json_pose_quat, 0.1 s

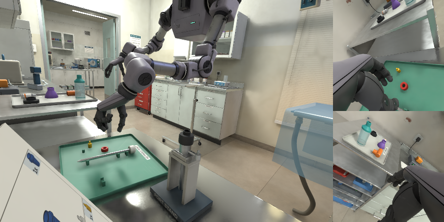R 344 -389 240, 0 0 -100, 100 0 0, 96, tips 15 -12 123, 26 105 124, 5 106 125, -16 106 122, -40 102 103. L 563 221 106, -1 0 -100, -74 67 0, 37, tips 15 -21 124, 23 -73 125, 5 -72 125, -11 -40 66, -27 -38 60. Base. Camera 735 779 327, -57 -78 -26, -82 57 7
{"right": {"position": [0.344, -0.389, 0.240], "rotation": [0.001, 0.707, 0.707, -0.001], "gripper": 0.096, "thumb": [0.015, -0.012, 0.123], "index": [0.026, 0.105, 0.124], "middle": [0.005, 0.106, 0.125], "ring": [-0.016, 0.106, 0.122], "little": [-0.040, 0.102, 0.103]}, "left": {"position": [0.563, 0.221, 0.106], "rotation": [0.004, 0.407, -0.913, 0.000], "gripper": 0.037, "thumb": [0.015, -0.021, 0.124], "index": [0.023, -0.073, 0.125], "middle": [0.005, -0.072, 0.125], "ring": [-0.011, -0.040, 0.066], "little": [-0.027, -0.038, 0.060]}, "base": [0.000, 0.000, 0.000]}

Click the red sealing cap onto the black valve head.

{"right": {"position": [0.344, -0.388, 0.240], "rotation": [0.000, 0.707, 0.707, 0.000]}, "left": {"position": [0.570, 0.194, 0.074], "rotation": [0.000, 0.419, -0.908, -0.002], "middle": [0.005, -0.073, 0.125]}}
